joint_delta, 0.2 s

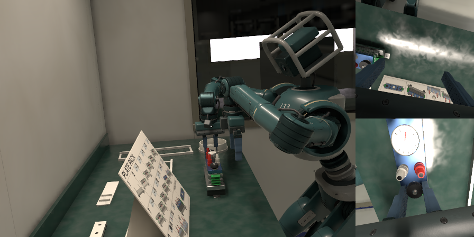R joints 106 31 -95 112 -77 88 -15, 386 -79 894, 0 0 -100, 99 10 0, 28. L joints 111 59 -80 126 -64 105 -108, 320 216 982, 0 0 -100, -1 100 0, 110. Torso joints 260. Base. Camera 461 1409 1365, 3 -98 -21, -100 -1 -8

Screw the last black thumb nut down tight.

R511499488500506491723472 B500500500
